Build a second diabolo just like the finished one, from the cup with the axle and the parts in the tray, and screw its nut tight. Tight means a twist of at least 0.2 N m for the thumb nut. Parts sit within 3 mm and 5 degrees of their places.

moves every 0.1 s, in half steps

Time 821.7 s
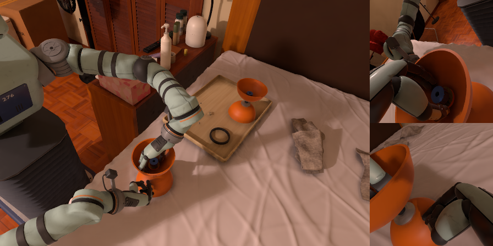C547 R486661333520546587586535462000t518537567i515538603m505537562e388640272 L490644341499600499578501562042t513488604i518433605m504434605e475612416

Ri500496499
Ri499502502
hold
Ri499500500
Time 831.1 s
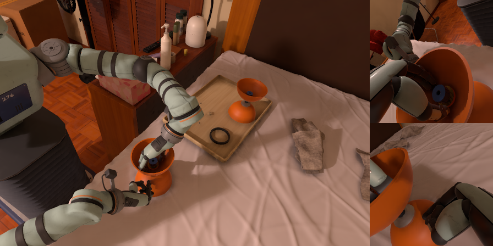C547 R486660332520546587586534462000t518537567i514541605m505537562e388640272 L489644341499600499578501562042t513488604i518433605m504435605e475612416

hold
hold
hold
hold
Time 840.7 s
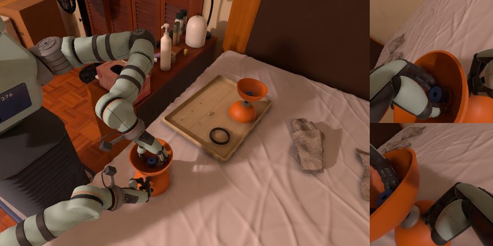C547 R485660334520545587586534462000t518537567i515537603m505537562e388640273 L487644343500600501402500520030t513482604i518440605m503439605e473591422

Lt500491500i500509500m500509500
Lt500495499i500503499m500501499
Ri496518504 Lt501489497i500505498m500500499
Lt502481494i499510496m500502498
Ri496519504 Lt502480493i499511496
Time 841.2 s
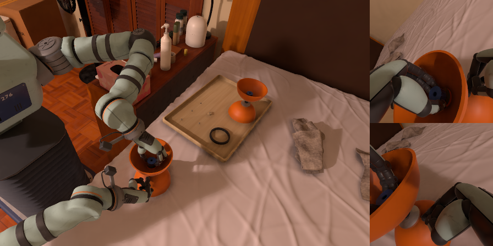C547 R485660334520545587586534462000t518537567i515537604m505537562e388640273 L487644343500600501402500520020t513478604i518445605m503445604e473591422

Ri496520504 Lt502479493i499513496m500505498
Ri495521504
Ri495522504
hold
Ri495523504 L502498501500504500500m501504499
L502498501500514500500
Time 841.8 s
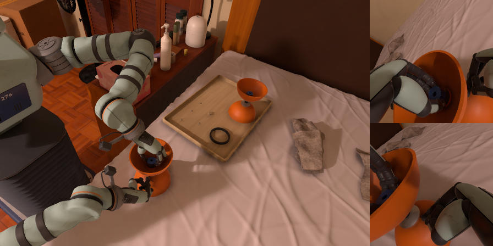C547 R485660334520545587586534462000t518537567i515538604m505537562e388640273 L487644343500600501402500521018t512477604i518445605m503446604e473591422

Ri495524504 L500498503500522500500
L500498503500522500500
Ri495525504 L502498501500518500500
Lt500487496i500510497m500502499
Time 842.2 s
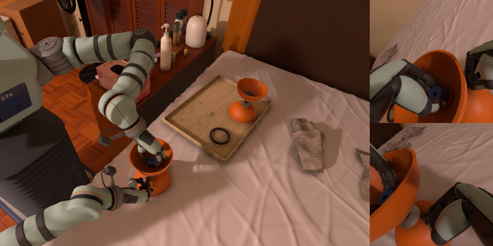C547 R485660334520545587586534462000t518537567i515538604m505537562e388640273 L487644343500600501407500536018t514476604i517445605m504447604e473593426

Ri495526504 Lt499484495i500511496m500503499
Lt499482494i500513496
Ri495527504 Lt499480493i499514495m500504498
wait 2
Ri495527504 Lm501504499
Ri495528504
hold
Ri494528504 L500498500499504502500
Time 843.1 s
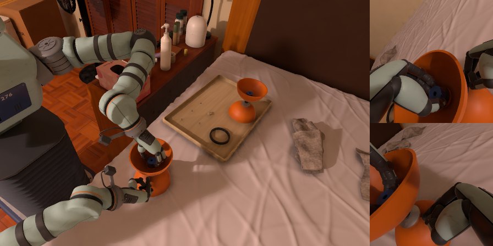C547 R485660334520545587586534462000t518537567i515539604m505537562e388640273 L487644343500600501407500536018t514476604i518445605m504447604e473593426

Ri494530504 L500498500499514502500
L502498501500522500500
L500498500500524500500t498481493
Ri494531503 L500498500500518500500
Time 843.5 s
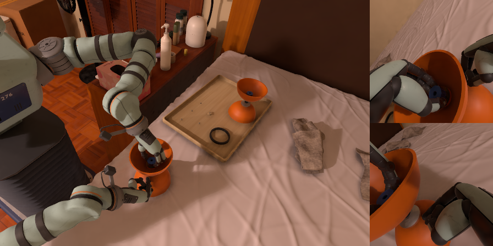C547 R485660335520545587586534462000t518537567i515539604m505537562e388640273 L487644343500600501413500549018t515476604i517445605m504447604e473595429

Ri495527503 L500498500500510500500
Ri494531503
Ri495528503
Ri495527503
Ri495526503 Lt496481494
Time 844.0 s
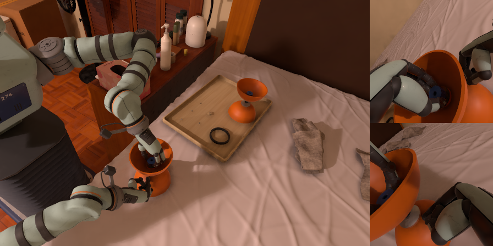C547 R485659334520545587586534462000t518537567i515539604m505537562e388640273 L487644343501600501415500552018t515476604i517445605m504447604e473595430

hold
Ri495526503
Ri495526503
Ri495525503
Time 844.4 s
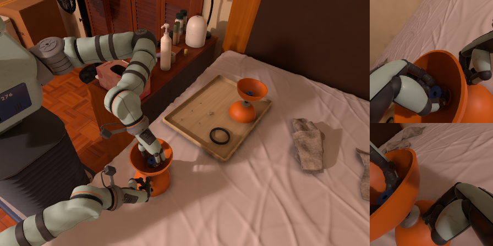C547 R485660334520545587586534462000t518537567i515538604m505537562e388640273 L487644343500600501415500552018t514476604i517445605m504446604e473595430

Ri495525503 L500498500499504502500
Ri495525503 L500498500499516502500
L500498500500524500500
L500498500500528500500
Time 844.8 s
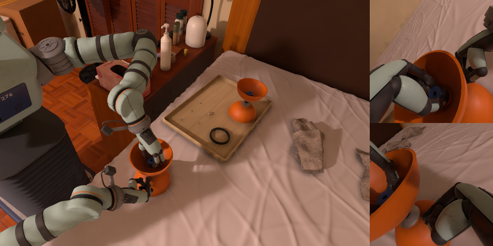C547 R485660334520545587586534462000t518537567i515538604m505537562e388640273 L487644343500600500422500563018t514476604i517445605m504446604e473596432

L500498500500524500500
L500498500500512500500t496481493i500513496m500505498
hold
hold
hold
Ri495524503
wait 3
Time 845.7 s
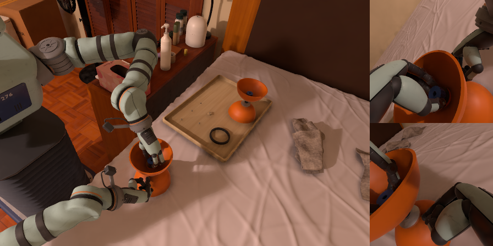C547 R485660334520545587586534462000t518537567i515538604m505537562e388640273 L487644343500600500427500568018t514476604i518445605m503446604e473597434

L502498501500514500500
L502498501500526500500
L502500501500528500500
L503498500499526502500
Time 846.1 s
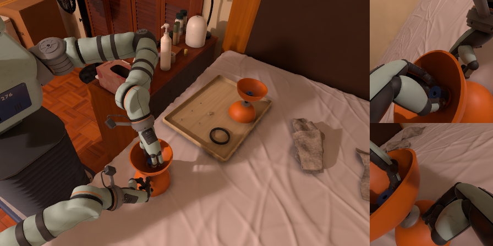C547 R485660334520545587586534462000t518537567i515538604m505537562e388640273 L487644343501600500438500578018t514476604i518445605m503446604e473598436

Ri495525503 L503498500499516502500t495481493m501506497
hold
hold
hold
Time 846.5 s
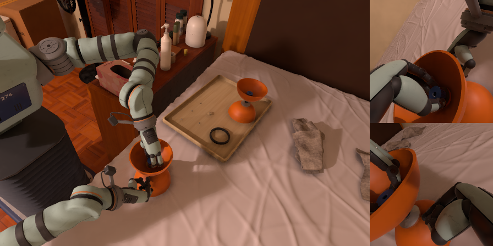C547 R485660334520545587586534462000t518537567i515538604m505537562e388640273 L487644343500600500443500582018t514476604i518445605m503447604e473599437

L500498500
hold
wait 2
L500498500500516500500
L500498500500530500500
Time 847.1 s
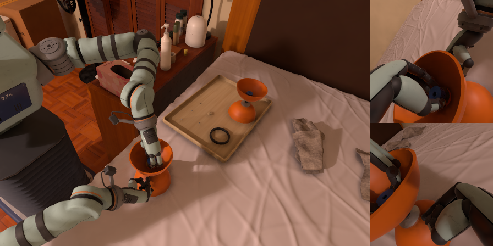C547 R485660334520545587586534462000t518537567i515538604m505537562e388640273 L487644343500600500450500586018t514476604i518445605m503446604e473599437

L502498501500534500500
L502498501500534500500
L501498498500522500500
Lt494481493
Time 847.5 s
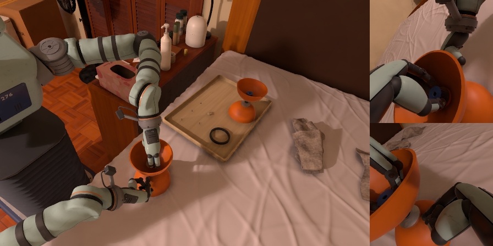C547 R485660334520545587586534462000t518537567i515538604m505537562e388640273 L487644343501600500467500594018t514476604i518445605m503447604e472601438

hold
hold
hold
Ri495526503
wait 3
L500498500500516500500
L500498500500530500500
L500498500499534502500
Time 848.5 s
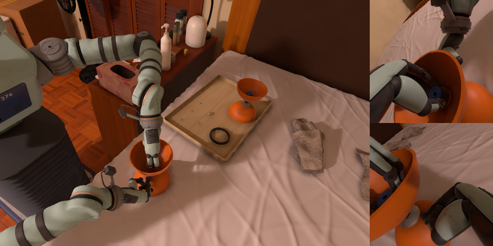C547 R485660334520545587586534462000t518537567i515538604m505537562e388640273 L487644343501600500477500597018t514476604i518445605m503447604e473602438

L500498500499532502500
L500498500500520500500
Lt493481493
hold
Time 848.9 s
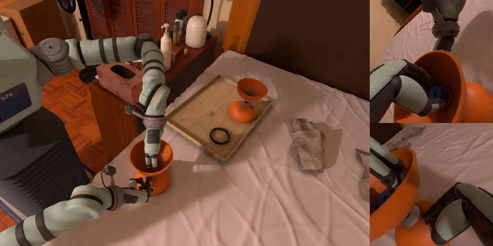C547 R485660334520545587586534462000t518537567i515538604m505537562e388640273 L487644343500600500491500600018t514476604i518445605m503447604e473604438

hold
hold
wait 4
Ri495527503 L500498500500520500500
L500498500500536500500
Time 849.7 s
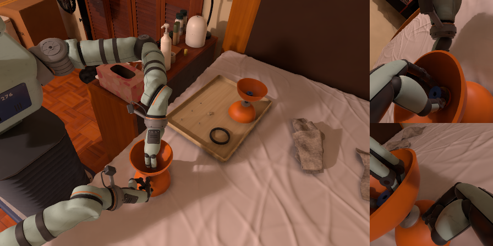C547 R485660334520545587586534462000t518537567i515538604m505537562e388640273 L487644343500600500500500600018t514476604i518445605m503447604e473604437

L500500500502540501500
L500500500500538500500
L500500500500524500500
hold
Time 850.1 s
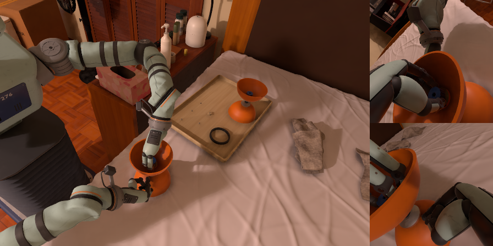C547 R485660334520545587586534462000t518537567i515539604m505537562e388640273 L487644343500600500521500598018t514477604i518446605m503446604e474607435

Lt491481492i499511496
hold
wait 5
L503498500500518500500
L503498500500534500500
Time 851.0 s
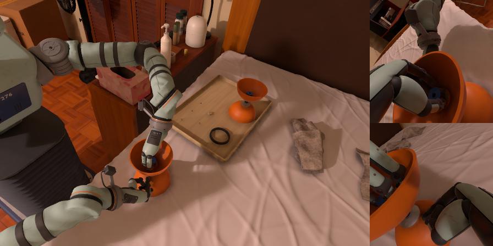C547 R485660334520545587586534462000t518537567i515539604m505537562e388640273 L487644343500600500530500595018t513477604i518446605m503446604e474608433

L503498500500538500500
L500498500500536500500e505504470
L500498500500524500500t496481494
hold
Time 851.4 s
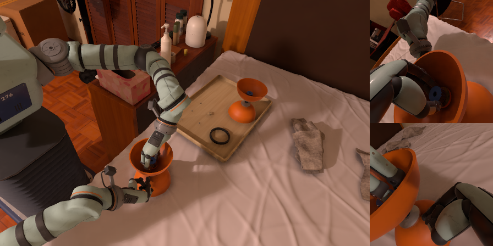C547 R485660334520545587586534462000t518537567i515538604m505537562e388640273 L488644343500600499548501588017t507476603i517446605m503447604e475609429

Lt501482495
hold
Lt503482494
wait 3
Lt504481494
Lt503485496i500510497m501504498
Ri495528503 Lt501494499i500504499m500502499
Lt499500500i500499500m500499500
Lt499501500
